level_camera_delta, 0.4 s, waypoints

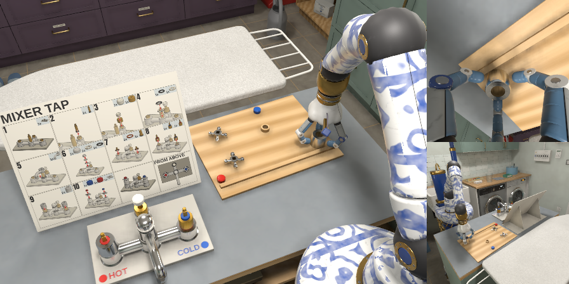R 276 826 771, 0 100 0, -76 0 65, 53, tips 0 -34 136, 30 18 136, -30 17 136. Base. Camera 853, -2 73 68, 100 3 0

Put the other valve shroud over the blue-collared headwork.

R499505499500500500498t500503499i498499499m502499499
